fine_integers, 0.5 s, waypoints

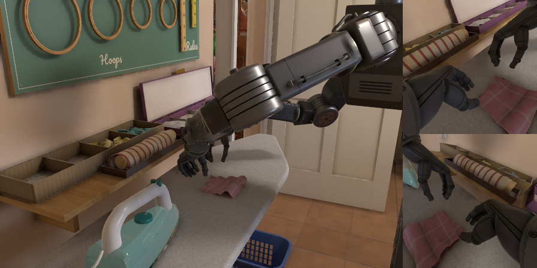R 477 79 947, -22 37 -91, 90 43 -4, 25, tips 12 21 105, 18 58 105, 3 58 105, -11 59 102, -24 61 92. L 473 195 949, -17 -37 -91, -96 27 7, 26, tips 12 -20 105, 18 -58 106, 3 -59 105, -11 -59 102, -23 -61 92. Base. Camera -9 1013 1366, 48 -82 -30, -86 -50 0
47740,7917,94734,-14741,-23045,-2729,2521,1249,2061,10485,1767,5841,10550,294,5843,10533,-1053,5911,10248,-2354,6080,9197,47262,19518,94850,16841,-21851,2749,2604,1201,-1999,10473,1760,-5840,10563,331,-5885,10541,-1062,-5890,10192,-2263,-6087,9203,0,0,0

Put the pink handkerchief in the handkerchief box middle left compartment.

44825,7958,95234,-14728,-23043,-2724,2912,1249,1861,10485,1767,6041,10550,294,6044,10533,-1053,6011,10248,-2349,6100,9197,47005,20756,95650,16608,-22419,2616,2913,1301,-1797,10473,1760,-6042,10563,334,-5893,10538,-1062,-6090,10192,-2263,-6188,9203,-11,24,3
